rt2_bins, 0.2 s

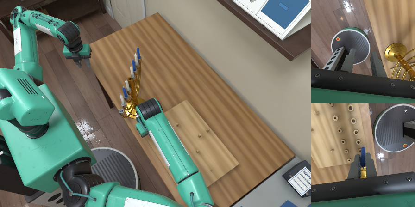R 394 -182 248, 0 -1 -100, -100 6 0, 11. L 326 289 282, 0 0 -100, 83 -56 0, 34. Base. Camera 226 -487 1146, 26 40 -88, 81 -58 -3

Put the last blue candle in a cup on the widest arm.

0 121 149 157 128 128 128 255 128 128 128 128 128 128 177 128 128 128
